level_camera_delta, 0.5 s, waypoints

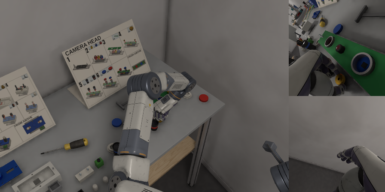R 438 823 397, 0 100 0, 95 0 30, 96, tips 15 -12 123, 21 106 124, 4 106 125, -13 107 122, -28 104 102. L 78 1079 902, -2 99 -16, 93 8 36, 12, tips 15 -27 124, 15 -66 126, 6 -43 74, -10 -40 66, -21 -39 59. Base. Camera 1097, 0 72 70, 100 0 0

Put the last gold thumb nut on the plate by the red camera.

R500500500 L500499500500500500488t501486497i502514496m500500496r500500495l501499496 B500500500
